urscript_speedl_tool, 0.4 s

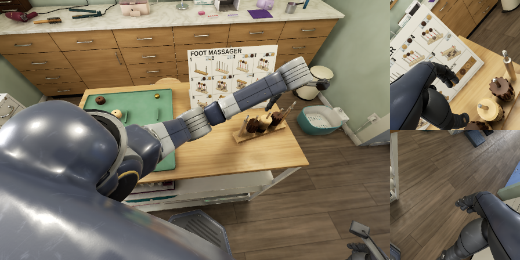R 408 558 -50, -20 98 -8, 91 21 35, 96, tips 15 -12 123, 21 106 124, 4 106 125, -13 107 122, -28 104 102. L 292 459 454, 0 100 0, -19 0 -98, 58, tips 15 -10 124, 24 -84 125, 6 -83 125, -10 -40 66, -21 -39 59. Base. Head 33 56. Camera 1496, 0 83 56, 100 0 0

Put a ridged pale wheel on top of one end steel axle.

speedl(in_tool([0.001, -0.001, 0.000, 0.00, 0.00, 0.00]), a=5) # right
rq_move(0) # right
set_thumb([0.000, 0.000, 0.000]) # right
set_index([0.000, 0.000, 0.000]) # right
set_middle([0.000, 0.000, 0.000]) # right
set_ring([0.000, 0.000, 0.000]) # right
set_little([0.000, 0.000, 0.000]) # right
speedl(in_tool([-0.236, 0.012, 0.002, 0.00, 0.01, -0.23]), a=5) # left
rq_move(95) # left
set_thumb([0.000, 0.000, 0.000]) # left
set_index([0.000, 0.000, 0.000]) # left
set_middle([0.000, -0.004, 0.000]) # left
set_ring([0.000, 0.000, 0.000]) # left
set_little([0.000, 0.000, 0.000]) # left
set_base([0.000, 0.000, 0.000])
set_head([0.00, 0.00])
